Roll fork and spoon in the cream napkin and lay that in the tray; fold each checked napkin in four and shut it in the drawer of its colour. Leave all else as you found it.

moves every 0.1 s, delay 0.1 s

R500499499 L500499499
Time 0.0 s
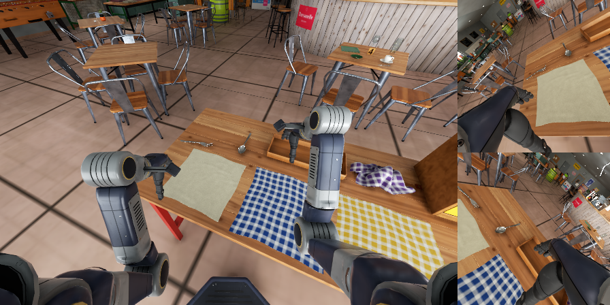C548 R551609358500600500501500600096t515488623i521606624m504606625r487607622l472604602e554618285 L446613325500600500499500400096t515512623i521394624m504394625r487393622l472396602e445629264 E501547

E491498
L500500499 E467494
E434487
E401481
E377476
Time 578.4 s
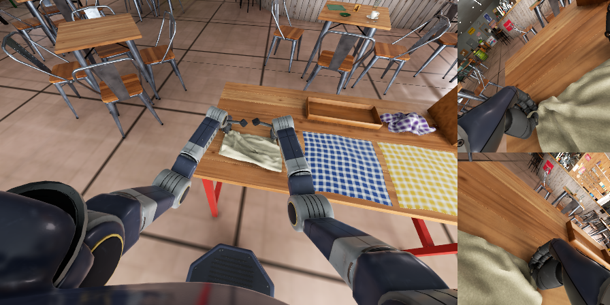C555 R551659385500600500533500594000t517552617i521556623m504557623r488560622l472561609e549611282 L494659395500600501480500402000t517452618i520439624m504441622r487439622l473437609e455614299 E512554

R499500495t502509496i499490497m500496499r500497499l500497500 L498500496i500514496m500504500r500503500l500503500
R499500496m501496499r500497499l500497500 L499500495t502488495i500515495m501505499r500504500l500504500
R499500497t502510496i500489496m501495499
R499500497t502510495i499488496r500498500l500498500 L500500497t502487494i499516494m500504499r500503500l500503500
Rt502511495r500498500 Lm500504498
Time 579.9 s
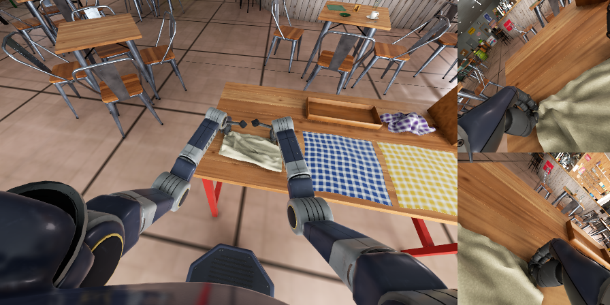C555 R550659384500600500533500594000t516552619i521555624m504554624r488551621l472553609e549613281 L493658394500600501480500402000t517451619i523440626m504445623r487447622l472445609e454615298 E512554

Lt501485492
Lm501505498
Ll500501500
Lt501484492
R501498499 L501498499m500505498
R501495498 L501494498i497519493
R501491498 L501491498r500501500
R501489498 L500489497i497520492
R501489498 L499488497t502483491m501506497l500501500
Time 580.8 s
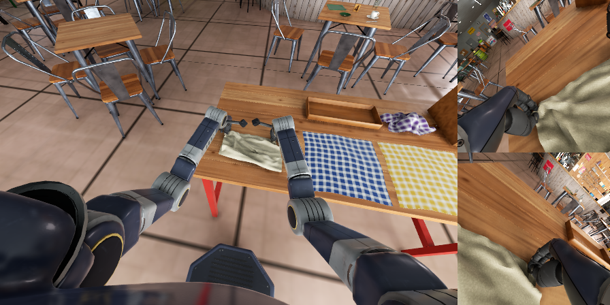C555 R550657383500600500533500594000t516552619i521555624m504554625r488551621l472553609e549613280 L494656393500600500480500402000t517451620i521440626m504446624r487448622l472446609e454615297 E512554

R501489498 L499489498
R501491499 L500491498m501505498
R501493499 L500493498
R501496499
hold
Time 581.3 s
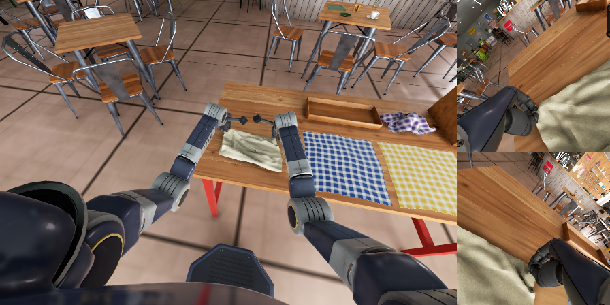C555 R551652383500600500533500594000t516552619i521555624m504554625r488551621l472553609e550613280 L493652393500600500480500402000t516451620i520440626m504446624r487448622l472447609e454615297 E512554

hold
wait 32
R501495497501499500500 L500496498
R501492495502499500500 L500493496501500499500
R502490494502498500500 L499491495502501499500
R502488493502497499500 L499491494503501500500
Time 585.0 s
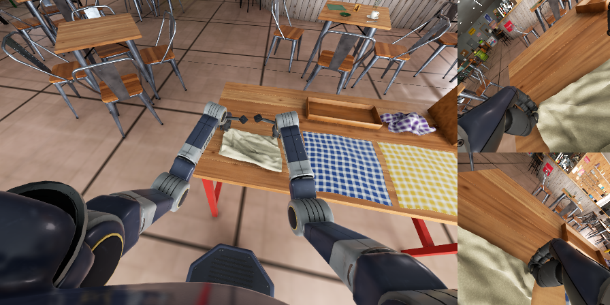C555 R551650382500600501532499595000t516552619i521555624m504554625r488551621l472553609e550614278 L493650392501600501480501402000t516451620i520440626m504446624r487448622l472447609e453616296 E512554

R503487493503497499500 L499490493503501500500
R502488493503497499500 L499489492503501499500
R502487493503497499500 L499489492503501499500
R502487492503497499500 L499490492503501499500
R502488491503497499500 L499491492503501499500
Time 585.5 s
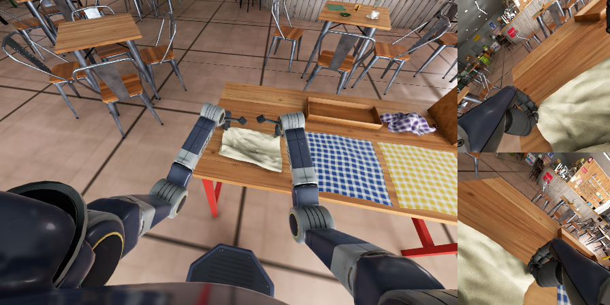C555 R552644379502600507526493596000t516552619i521555624m504554625r488551621l472553609e551617274 L493645389502600507478507403000t516451620i520440626m504446624r487448622l472447609e452618292 E512554

R501489490503497499500 L499492491503501499500
R500490490503497500500 L499492491503501500500
R500491489503497500500 L499493490503501500500
R499491487503497499500 L498493490503501499500
R498492486504497499500 L497494488503502499500
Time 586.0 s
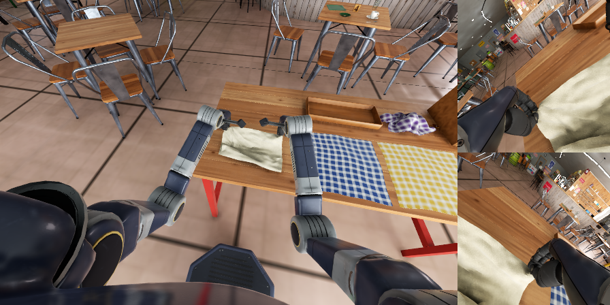C555 R553638374502599513520487597000t516553619i521555624m504554625r488551621l472553609e552621269 L492641385503599513476513404000t516451620i520440626m504446624r487448622l472447609e450621287 E512554

R498492485504497500500 L497494487504502499500
R498493484504497500500 L498495487504501499500
R499494483504497499500 L498496487504501499500
R498495483504498499500 L497496486504502499500
R498496484504498499500 L497497487504502499500
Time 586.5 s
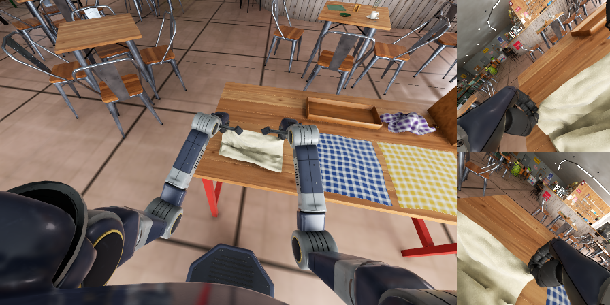C555 R552634366503598521515479597000t516553619i521555624m504554625r488551621l472553609e552625259 L491638378505598520474521406000t516451620i520440626m504446624r487448622l472447609e449625279 E512554

R498497484504497499500 L497498487504501498500
R498500484505498499500 L497500487505501498500
R497502483505498500500 L497501486505502499500
R496503482506498500500 L498502485505502499500
R497504482506498499500 L498503485506502498500
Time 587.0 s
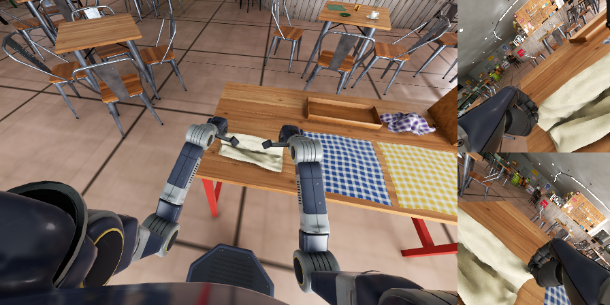C555 R551634358503595530511470595000t516553619i521555624m504554625r488551621l472553609e552629247 L490638372509595529472530409000t516451620i520440626m504446624r487448622l472447609e447628267 E512554

R497506482506497499500 L497504486506502498500
R497506483506498500500 L497504486506501498500
R497507484505498500500 L498504487505501498500
R497506486505498499500 L498503488505501498500
R498505489504499499500 L498503491504501498500
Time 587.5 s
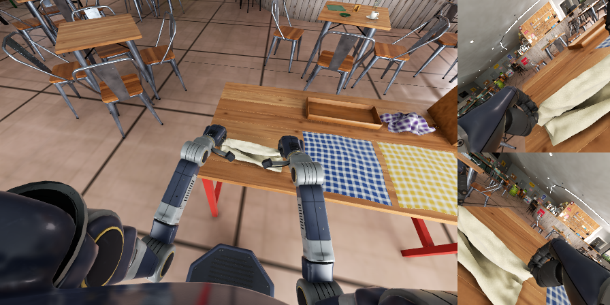C555 R549637350502592540506460591000t516553619i521555624m504554625r488551621l472553609e552630232 L489640365513592538470540413000t516451620i520440626m504446624r487448622l472447609e447630254 E512554

R498502491503499500500 L498502493503501499500
R499501494 L498501496
L499500498
hold
hold
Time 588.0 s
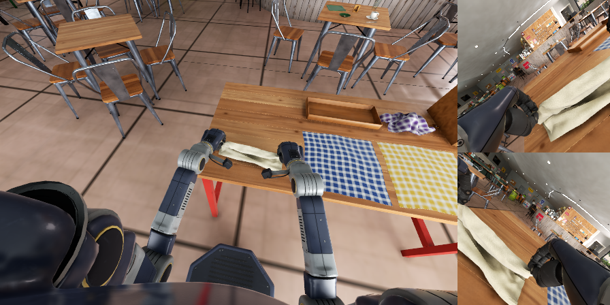C555 R549639347502590543505457590000t516553619i521555624m504554625r488551621l472553609e551630228 L488641363514590541470544415000t516451620i520440626m504446624r487448622l472447609e447630251 E512554

hold
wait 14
R499502495502500500500 L500501496502500500500
R498505491503499500500 L499504493503501499500
R498507488503498500500 L498505491503502499500
R498507486504499500500 L497506490503502499500
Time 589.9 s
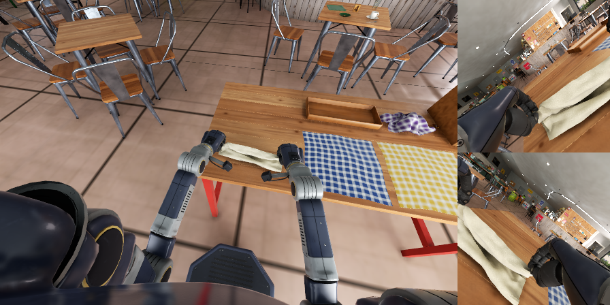C555 R548640345502589546504454589000t516553619i521555624m504554625r488551621l472553609e551629223 L488642361516589543470546417000t516451620i520440626m504446624r487448622l472447609e447630246 E512554

R497508486504499500500 L498506490504501498500
R497508486504498500500 L499507490504501498500
R497509487504499499500 L498507491503501499500
R497509488503499499500 L498507491503501499500
R498509490503499500500 L498507492503501499500
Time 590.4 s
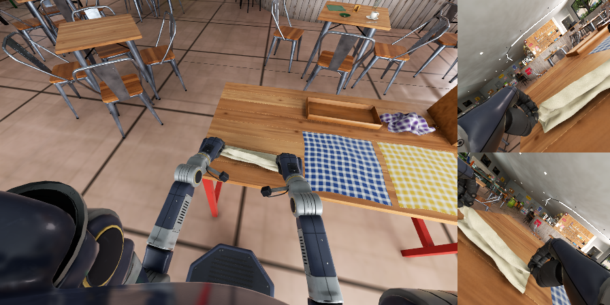C555 R547645338501585552502448585000t516553619i521555624m504554625r488551621l472553609e551627212 L487645357519585549469552420000t516451620i520440626m504446624r487448622l472447609e447628238 E512554

R499509492 L499508493502500499500
R499510492502501500500 L499509494502500499500
R498510492502500500500 L498509494502500499500
R498510493502500500500 L498508494502500499500
R499509493502500500500 L499506495
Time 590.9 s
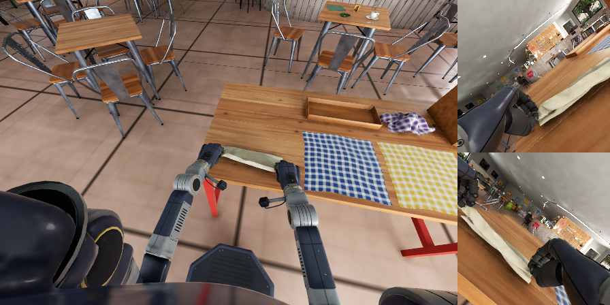C555 R546650334501583556502444583000t516553619i521555624m504554625r488551621l472553609e550625206 L486650354520583552470556423000t516451620i520440626m504446624r487448622l472447609e446627233 E512554

R499507494 L499505496501500500500
R499506496501500500500 L499505496
L499503497501500500500
hold
hold
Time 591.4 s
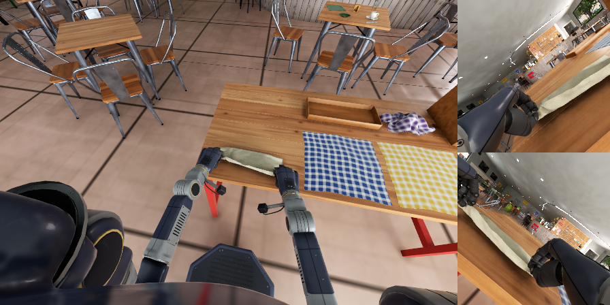C555 R546653333501582557502443582000t516553619i521555624m504554625r488551621l472553609e549624204 L486653352521582553470557424000t516451620i520440626m504446624r487448622l472447609e446627231 E512554

R500499499
hold
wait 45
R500502498502500500500 L500501498502500499500
R500504496504500500500 L500503496503500498500
R499505495504500500500 L500506494504500498500
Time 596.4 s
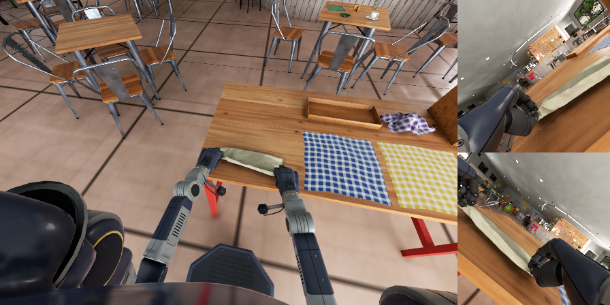C555 R546654332501580559502441580000t516553619i521555624m504554625r488551621l472553609e548624203 L486653352522580555471559425000t516451620i520440626m504446624r487448622l472447609e444626230 E512554

R499506495504500500500 L499506494504500498500
R499505495504500500500 L498505495504500499500
R499503496503500500500t502513493 L498503497503500499500
R499501497502500500500t501507497i500489496m500496498r500502500l500501500 L499502497t501490495i500516494m500504498r500499500l500498500
Rt500492503i500498500m500502500r500507500l500506500 Lt500504501i500507497m500498500r500494500l500494500
